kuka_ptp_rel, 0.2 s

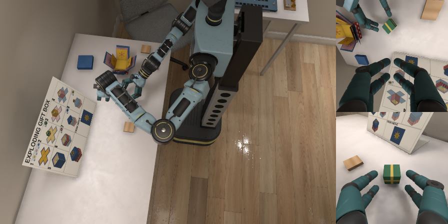R joints 21 5 -66 90 -4 -41 120, 439 181 852, 57 62 -53, 74 -68 0, 58, tips 18 -37 131, 19 37 131, -19 37 131, -19 -38 131. L joints 73 68 -69 109 83 -76 -44, 515 269 1022, 30 -19 -94, -7 97 -22, 6, tips 19 11 131, 19 -11 131, -19 -12 131, -19 11 131. Torso joints 737. Base. Camera 165 760 2118, 3 -37 -93, -99 -13 2

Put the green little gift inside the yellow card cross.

R: PTP_REL {A1 0.54, A2 -1.91, A3 0.10, A4 -3.77, A5 -0.29, A6 1.81, A7 0.01}
R: GRIP(48.0)
R: SET_thumb({thumb_x 0.0, thumb_y 1.8, thumb_z -1.0})
R: SET_index({index_x 0.0, index_y -1.3, index_z -0.9})
R: SET_middle({middle_x 0.0, middle_y -2.2, middle_z -0.1})
R: SET_ring({ring_x 0.0, ring_y 2.8, ring_z -0.6})
L: GRIP(6.0)
